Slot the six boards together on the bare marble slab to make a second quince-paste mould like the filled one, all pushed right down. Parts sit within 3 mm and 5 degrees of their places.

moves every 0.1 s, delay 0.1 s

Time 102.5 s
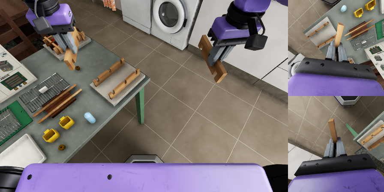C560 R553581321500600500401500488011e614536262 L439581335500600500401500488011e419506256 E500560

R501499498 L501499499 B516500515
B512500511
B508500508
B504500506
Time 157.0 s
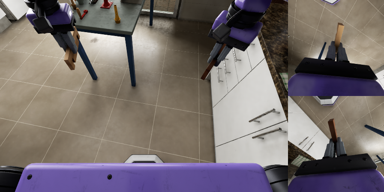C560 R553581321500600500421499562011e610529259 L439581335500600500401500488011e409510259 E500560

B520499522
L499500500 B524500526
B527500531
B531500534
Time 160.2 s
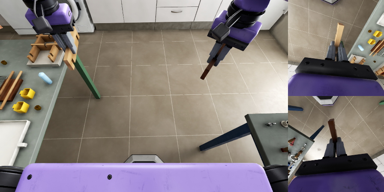C560 R553581321499600500421500562011e610528251 L438581335500600500401500488011e410510256 E500560

B576506573
B575506571
B573506570
B572505567
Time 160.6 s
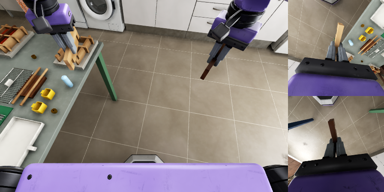C560 R553581321499600500421500562011e610528252 L438581335500600500401500488011e410510256 E500560

B570505565
B568504563
B565504561
B563504559
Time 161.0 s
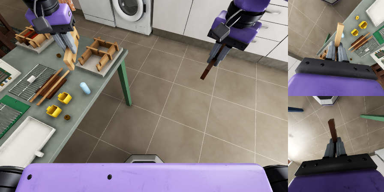C560 R553581321500600500421500562011e610528252 L438581335500600500401500488011e410510256 E500560

B561504558
B558503553
B555503550
B552502548
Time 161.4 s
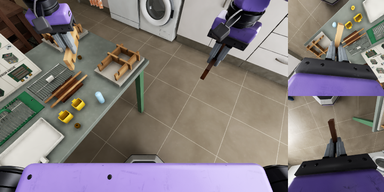C560 R553581321500600500421500562011e610528253 L438581335500600500401500488011e410509256 E500560

R500499498 L500499499 B549502545
B546502541
B543501540
B540501536
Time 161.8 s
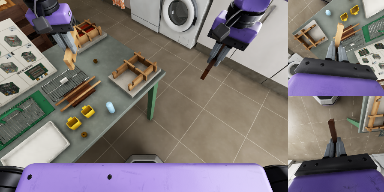C560 R553581321500600500421500562011e610528254 L438581335500600500401500488011e410510257 E500560

B536501533
B532501530
B528500525
R501499498 L501499498 B524500521
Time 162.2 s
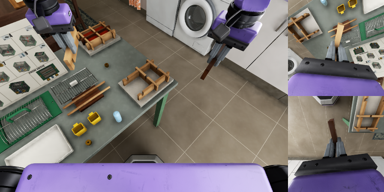C560 R553581321500600500421500562011e610528256 L438581335500600500401500488011e410510257 E500560

B521500519
B517500517
B513500514
B509500510
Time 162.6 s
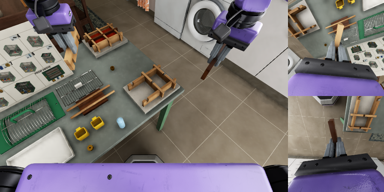C560 R553581321500600500421500562011e610528257 L439581335500600500401500488011e409509257 E500560

L500499499 B505500507
hold
hold
hold
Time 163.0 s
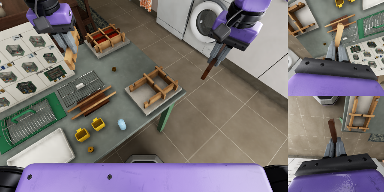C560 R553581321500600500421500562011e610528258 L439581335500600500401500488011e409510258 E500560

hold
hold
hold
hold
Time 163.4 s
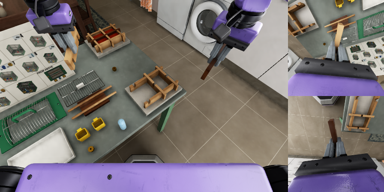C560 R553581321500600500421500562011e610528258 L439581335500600500401500488011e409510258 E500560

hold
L506504499500498500500
L514509498500497500500
L527519497500494500500
L537525496500491500500
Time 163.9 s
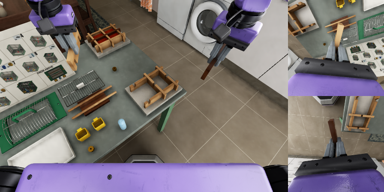C560 R553581321500600500421500562011e610528258 L441583335500600500401500486011e411509259 E500560

L546532495500488500500
L550534495501487500500
L552536494501487499500e534500517
L552536494501487499500e535503518
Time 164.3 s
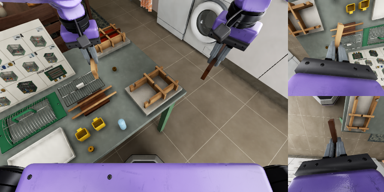C560 R553581321500600500421500562011e610528258 L456593333499600500404499473011e421508263 E500560

L552536494500487499500
L552536494500487499500
L553536494500487499500
L552536495501486499500
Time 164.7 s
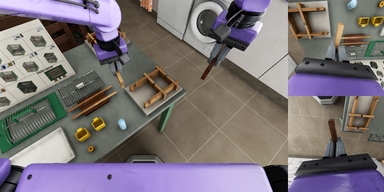C560 R553581321500600500421500562011e610528258 L475607331499600499409499458011e436509270 E500560

L547534495501486499500
L540532496501487499500e535515512
L530531497501491499500e521517516
L522532498e513518518
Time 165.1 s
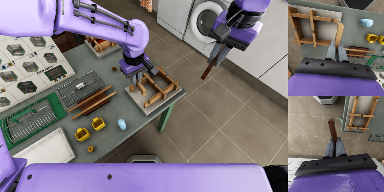C560 R553581321500600500421500562011e610528258 L492620328500600500418500443011e451514275 E500560

L513531499e510516517
L507528499e510514513
L503521500e506510510
L501514500e501508508
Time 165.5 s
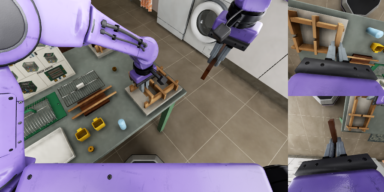C560 R553581321500600500421500562011e610528258 L498631328500600500420500440011e456521280 E500560

L500507500e497505507
L499505500e495504506
hold
L500501500
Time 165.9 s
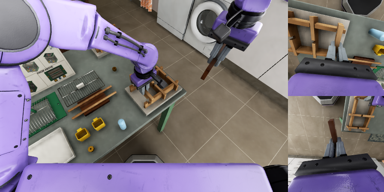C560 R553581321500600500421500562011e610528258 L498635328500600500420500440011e456523283 E500560

hold
hold
hold
L499500500
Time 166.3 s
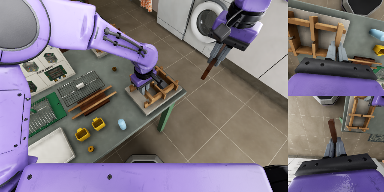C560 R553581321500600500421500562011e610528258 L498636328500600500420501440011e456523284 E500560

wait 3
L500503499500500501500
L500507499
L500510499
L499511500
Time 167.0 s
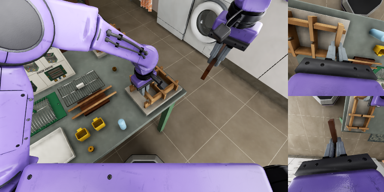C560 R553581321500600500421500562011e610528258 L498637328499600500420500440011e456524284 E500560

L499512500
L500512500e499508508
L500510500e497508509
L500508500e495507508
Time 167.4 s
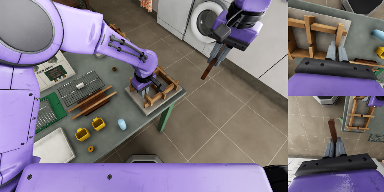C560 R553581321500600500421500562011e610528258 L498642328499600500420500440011e457526286 E500560

L500506500
L500506500
L500508500
L500511499
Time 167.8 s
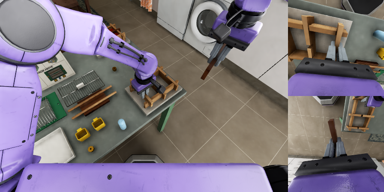C560 R553581321500600500421500562011e610528258 L498644328500600500420500440011e456528288 E500560

L500512500
L500511500
L500510500
L500508499e498506506
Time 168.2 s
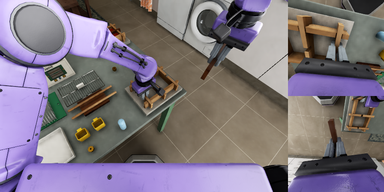C560 R553581321500600500421500562011e610528258 L498648328500600500420500440011e458530289 E500560

L499503500e494504505
L499501500e494503504
L499500500e497501502
Le498500501
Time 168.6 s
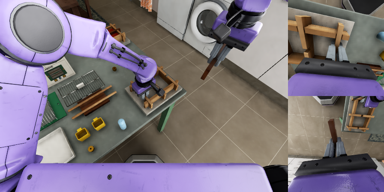C560 R553581321500600500421500562011e610528259 L498649328500600500420500440011e456531291 E500560

hold
hold
hold
L500500500500500501519
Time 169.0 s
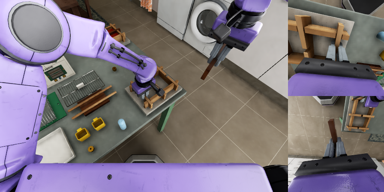C560 R553581321500600500421500562011e610528258 L498649328500600500420500440011e456531291 E500560

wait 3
L500500499
hold
hold
L500500500
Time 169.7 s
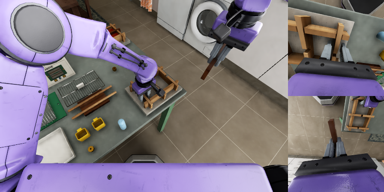C560 R553581321500600500421500562011e610528258 L498649328499600500420499440030e457532291 E500560

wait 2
L500493500
L500484500
L499468500
L497456500500500500506
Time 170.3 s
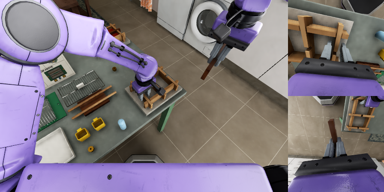C560 R553581321500600500421500562011e610528258 L498646328499600501420499440030e456530290 E500560

L487449501
R499500500 L475450502499500500512e465474483
R494504501500501500500 L460457504
R488509504500502500500 L450466505499500500511
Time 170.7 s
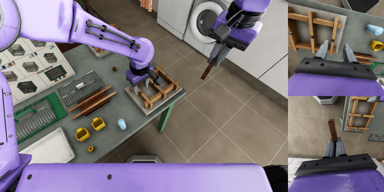C560 R553581321499600500421500562011e609528259 L493628329499600501420500440048e448521284 E500560

R477518507500503500500 L444472506
R468525510500504500500 L442474506499500500511
R460531512501505500500e474495530 L442474506e456491481
R456534514501506500500e470498533 L442474506500499500511e457494480
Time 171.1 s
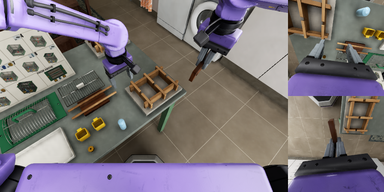C560 R545588324500600499424500565011e605527264 L473617331500600500420500440070e432515278 E500560

R454537515501507500500e466500535 L442474506e459496479
R454537515501507501500e463502534 L443474505500500501509e463497479
R454537515501507501500e461504533 L446475505e468499480
R454537515501507501500e459508532 L451477505499500501504e472501482
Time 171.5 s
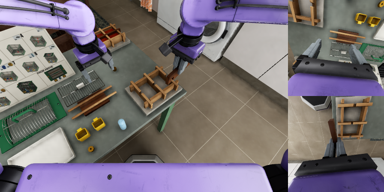C560 R529602329500600499430501571011e593526276 L453608333500600501420500440090e417513270 E500560

R454537515501507501500e457511530 L461482504
R455536514501507501500e457513528 L472488503
R460534512501506501500e461514523 L485494501
R467532510501506501500e467515519
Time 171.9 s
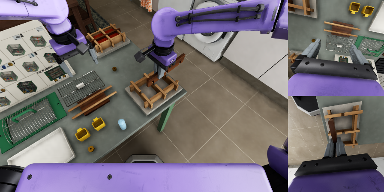C560 R512615335500600499436501577011e578530288 L440601335500600500420500440094e408513265 E500560

R476532508e474516515
R484531506e481516513
R490530504501501500500e487515511 L500500500
R494527502
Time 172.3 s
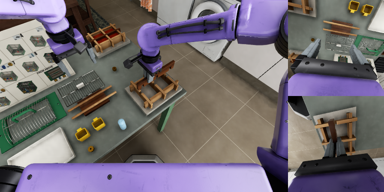C560 R504627338500600499439500580011e567535294 L439601335499600500420499440094e407513264 E500560

R498521501
R500514500
R501508500
R500504500
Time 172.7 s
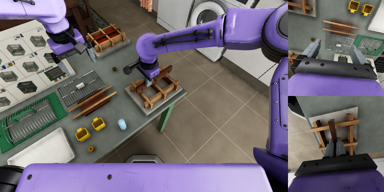C560 R503635338500600500440500580011e564539297 L439601335499600500420499440094e407513265 E500560

R500502500
hold
hold
hold
hold
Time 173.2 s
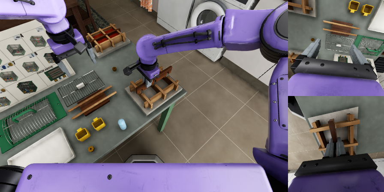C560 R503636338500600500440500580011e564540297 L439601335499600500420499440094e407513265 E500560

R501504499
R501507499499500500500
R501511499
R500511499
R500512499
